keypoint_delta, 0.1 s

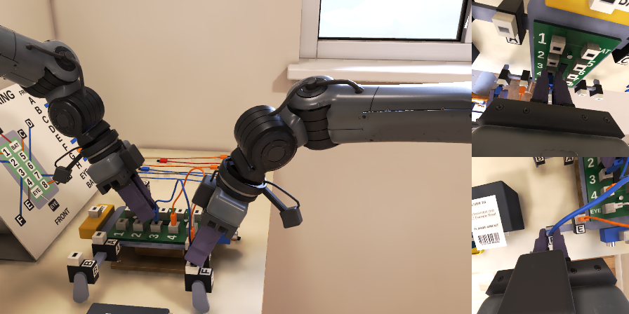R -57 394 580, -46 89 5, 11 0 99, 13. L -157 400 714, 50 86 -6, 11 0 99, 13. Base. Camera 504, 0 38 92, 100 0 0

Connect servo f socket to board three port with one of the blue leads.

R499505499501500515499500489 L500506500499500487502500513 B500500500
